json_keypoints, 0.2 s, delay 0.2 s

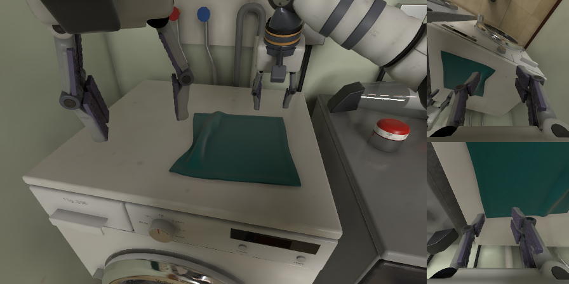R 458 -426 940, 20 -25 -95, 72 69 -3, 53. L 343 -97 1058, 22 -10 -97, 32 95 -3, 70. Camera 131 -48 1166, 68 -44 -59, -55 -84 0
{"right": {"points": [433.4, -396.4, 1053.4, 431.6, -451.3, 940.6, 484.1, -401.1, 938.8]}, "left": {"points": [316.7, -85.0, 1174.8, 357.2, -54.6, 1057.0, 328.6, -140.0, 1059.6]}}

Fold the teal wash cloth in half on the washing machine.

{"right": {"points": [514.3, -338.3, 1057.1, 518.6, -382.7, 941.1, 558.9, -332.4, 941.2]}, "left": {"points": [353.0, -105.0, 1101.3, 414.7, -102.1, 992.0, 375.2, -164.3, 992.9]}}
